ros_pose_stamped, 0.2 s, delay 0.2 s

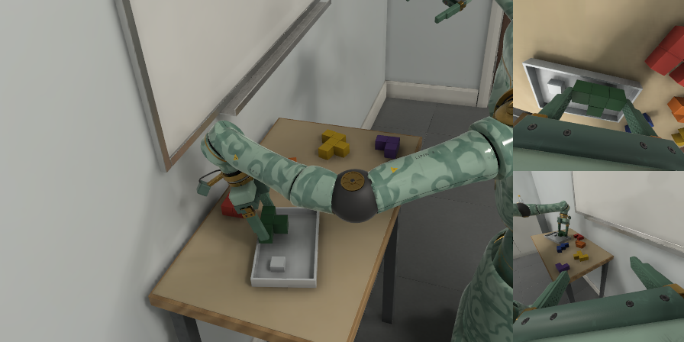R 428 -377 1017, 60 75 -28, 80 -55 26, 110. L 594 354 812, -29 -9 -95, 31 -95 0, 88. Base. Camera 147 1124 1600, 41 -69 -59, -90 -43 -11
right_pose: {position: {x: 0.4284, y: -0.3772, z: 1.0168}, orientation: {x: -0.667, y: -0.440, z: -0.573, w: 0.182}}
right_gripper: {position: 0.1100}
left_pose: {position: {x: 0.5940, y: 0.3542, z: 0.8122}, orientation: {x: 0.976, y: 0.157, z: -0.152, w: 0.024}}
left_gripper: {position: 0.0882}
base: {forward: 0.0000, left: 0.0000, turn_left: 0.000}

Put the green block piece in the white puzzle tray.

right_pose: {position: {x: 0.4283, y: -0.3773, z: 1.0169}, orientation: {x: -0.667, y: -0.440, z: -0.574, w: 0.182}}
left_pose: {position: {x: 0.5950, y: 0.3549, z: 0.7954}, orientation: {x: 0.976, y: 0.158, z: -0.151, w: 0.024}}
left_gripper: {position: 0.0784}
base: {forward: 0.0001, left: -0.0002, turn_left: 0.000}
